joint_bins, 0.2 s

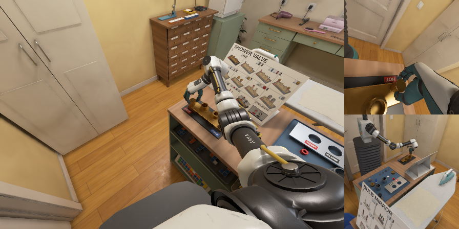R joints 44 30 59 60 -99 -77, 536 -388 68, 0 0 -100, 34 94 0, 30, tips 15 23 125, 24 68 126, 6 68 126, -10 40 66, -21 39 60. Torso joints 405. Base. Head -25 50. Camera 68 -37 642, 57 -27 -77, -42 -91 0

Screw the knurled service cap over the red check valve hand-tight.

129 128 126 128 127 126 40 128 130 127 127 129 127 128 129 127 128 128 128 128 128 128 128 128 128 128 128 128
